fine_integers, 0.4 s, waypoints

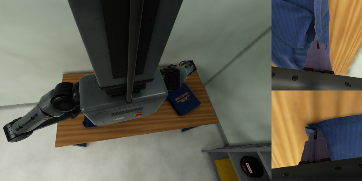R 276 -277 76, 27 0 -96, -96 -2 -27, 4. L 201 215 167, 37 -29 -88, 85 -28 45, 2. Base. Camera -240 43 1271, 41 -17 -89, -24 -97 8
27643,-27735,7555,-20954,20564,-2795,372,20106,21520,16740,21936,15219,2030,237,0,0,0

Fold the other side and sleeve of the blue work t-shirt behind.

26623,-27823,6669,-20654,20302,-3174,0,17015,21407,14333,22349,14202,3112,19,-3,19,0
